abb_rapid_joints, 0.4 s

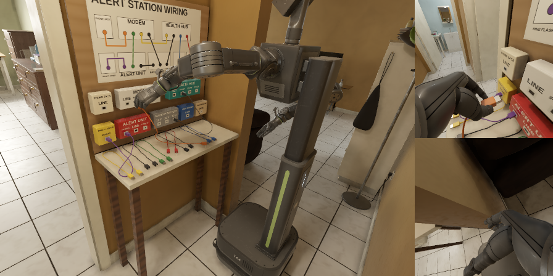R joints -50 42 0 109 97 -33 26, 209 -223 819, -3 94 -33, 70 -21 -68, 81, tips 13 -10 103, 18 89 104, 3 89 105, -11 90 102, -24 88 86. L joints 33 97 -52 119 -147 67 -33, 454 525 1076, 58 -1 -81, -1 -100 1, 4, tips 13 -27 104, 13 -51 105, 6 -38 53, -9 -36 47, -18 -35 43. Torso joints 830. Base. Camera -367 1015 1386, 58 -68 -44, -74 -67 7
T_ROB_R: MoveAbsJ [-49.7,42.4,-0.4,108.6,96.7,-33.2,25.8], vmax, fine, tool0;
T_ROB_R: g_MoveTo 80.6;
T_ROB_R: Set_thumb [12.6,-10.3,103.3];
T_ROB_R: Set_index [17.7,89.0,104.3];
T_ROB_R: Set_middle [3.3,89.5,105.3];
T_ROB_R: Set_ring [-10.5,89.9,102.2];
T_ROB_R: Set_little [-23.7,87.9,85.8];
T_ROB_L: MoveAbsJ [32.8,96.8,-51.8,118.6,-146.8,67.2,-33.1], vmax, fine, tool0;
T_ROB_L: g_MoveTo 4.2;
T_ROB_L: Set_thumb [12.8,-27.3,104.4];
T_ROB_L: Set_index [13.0,-50.6,105.1];
T_ROB_L: Set_middle [5.5,-37.6,52.6];
T_ROB_L: Set_ring [-8.7,-35.9,46.7];
T_ROB_L: Set_little [-18.1,-34.6,42.8];
Set_torso [830.5];
Set_base [0.0,0.0,0.0];

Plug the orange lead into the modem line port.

T_ROB_R: MoveAbsJ [-49.7,42.4,-0.4,108.5,96.8,-33.3,25.6], vmax, fine, tool0;
T_ROB_L: MoveAbsJ [34.4,79.9,-48.3,108.3,-159.6,77.3,-46.0], vmax, fine, tool0;
T_ROB_L: g_MoveTo 0.0;
T_ROB_L: Set_thumb [15.8,-41.3,100.4];
T_ROB_L: Set_index [15.0,-38.6,101.1];
T_ROB_L: Set_middle [5.5,-37.1,53.0];
T_ROB_L: Set_ring [-9.0,-35.3,47.1];
T_ROB_L: Set_little [-17.7,-34.0,43.1];
Set_base [0.1,0.0,0.0];
